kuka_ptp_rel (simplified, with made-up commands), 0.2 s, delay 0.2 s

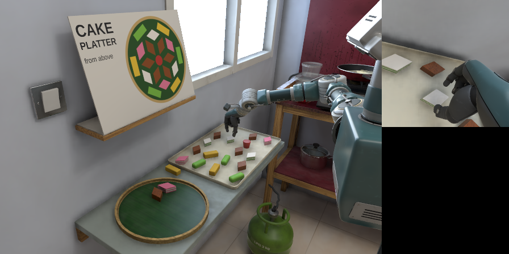R joints 62 88 -77 89 -124 52 -118, 486 -583 58, 0 1 -100, 71 -71 0, 25, tips 14 19 124, 15 75 126, 6 43 74, -10 40 66, -21 39 60. Torso joints 630. Base. Camera 238 673 666, 31 -85 -42, -94 -34 1

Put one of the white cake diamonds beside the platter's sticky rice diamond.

PTP_REL {A1 -0.38, A2 -0.29, A3 -0.22, A4 -0.33, A5 -0.31, A6 -0.53, A7 0.38}
GRIP(30.3)
